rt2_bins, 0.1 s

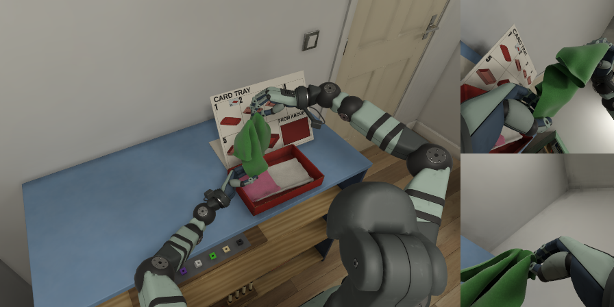R 592 -200 375, 34 62 -71, 34 62 71, 0, tips 15 38 102, 18 49 105, 4 49 105, -10 44 102. L 542 -174 184, -41 -84 37, -90 44 1, 26, tips 13 -21 104, 17 -58 105, 3 -60 105, -10 -59 103. Base. Camera 15 195 911, 62 -33 -71, -47 -88 0

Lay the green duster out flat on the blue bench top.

0 128 128 128 128 128 128 255 128 128 128 128 128 128 128 128 128 128 128 128 128 128 128 128 128 128 184 128 128 128 128 127 128 128 126 128 128 128 128 128 128 128
